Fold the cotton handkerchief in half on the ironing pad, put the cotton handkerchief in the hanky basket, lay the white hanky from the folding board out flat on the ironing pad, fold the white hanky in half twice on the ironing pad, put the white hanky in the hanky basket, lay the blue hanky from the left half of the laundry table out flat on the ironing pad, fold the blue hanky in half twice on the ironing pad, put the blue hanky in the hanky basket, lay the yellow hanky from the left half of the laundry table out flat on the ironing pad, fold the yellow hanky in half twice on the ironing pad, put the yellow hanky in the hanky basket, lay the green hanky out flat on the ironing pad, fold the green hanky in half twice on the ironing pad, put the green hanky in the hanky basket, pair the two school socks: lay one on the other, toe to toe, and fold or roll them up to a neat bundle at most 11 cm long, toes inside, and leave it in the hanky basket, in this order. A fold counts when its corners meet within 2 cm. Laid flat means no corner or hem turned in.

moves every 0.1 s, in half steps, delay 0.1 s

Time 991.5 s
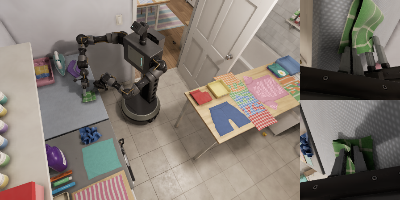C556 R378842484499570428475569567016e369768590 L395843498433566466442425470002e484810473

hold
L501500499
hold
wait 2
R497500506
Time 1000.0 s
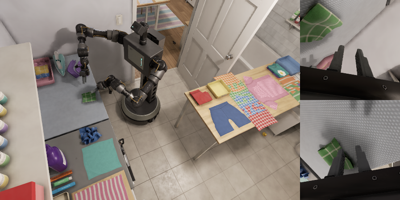C556 R375831515491589455511546588024e368749603 L402816477417545467485425435026e503813455

hold
hold
hold
hold
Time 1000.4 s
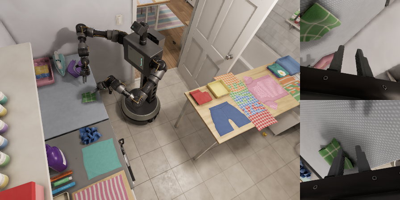C556 R375831516490588454513547587024e368750604 L402816476417544467486426435026e504813454

hold
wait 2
Le496468482
Le491436465
L500498500e485412462
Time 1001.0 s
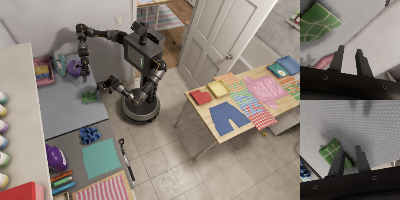C556 R375831515490588454513547587024e368750604 L402816476416544467487425435026e504811453

L500500500500500500500e485408467
Le482402473
Le480400480
L500500500e478398488
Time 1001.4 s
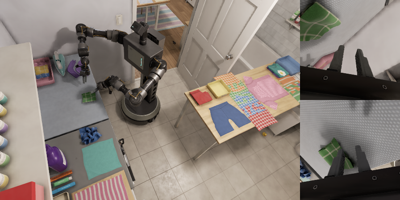C556 R375831516490588454513547587024e368750604 L402816476416543467487425435026e501792446

Le476394498
Le474392508
Le474394517
Le473394526
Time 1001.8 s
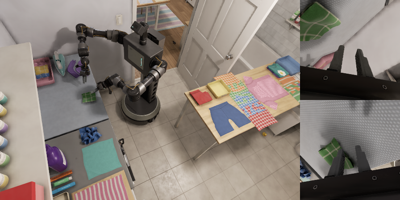C556 R375831515490588454513547587024e368750604 L402816476416543467487425435026e496770445

Le471394536
Le470396546
Le468404556
Le467408566
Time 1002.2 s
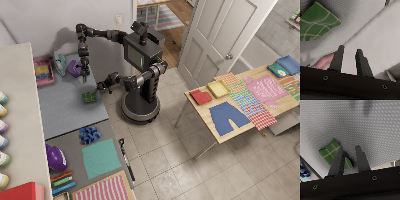C556 R375831515490588454513547587024e368750604 L402816476416543467487425435026e490749452

Le465416576
Le471432570
hold
L501500499
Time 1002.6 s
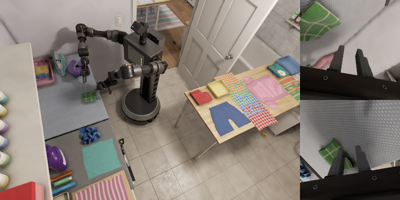C556 R375831516490588454513547587024e368750604 L402816476416544467487425435026e484732466

hold
hold
hold
R500500500 L500498500
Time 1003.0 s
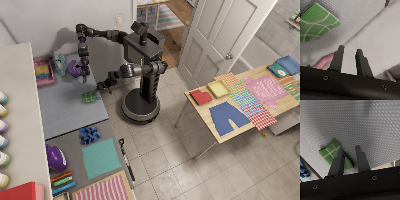C556 R375831515490588454513547587024e368750604 L402816476416544467487425435026e483731467

R501500496500498500500 L504498496 B500500498
R503500492 L507500493500498500500 B500500494
R504500490500498500500 L509500492e501496501 B500500489
R506500489500498500500 L507500493500498500500e501496501 B500500486
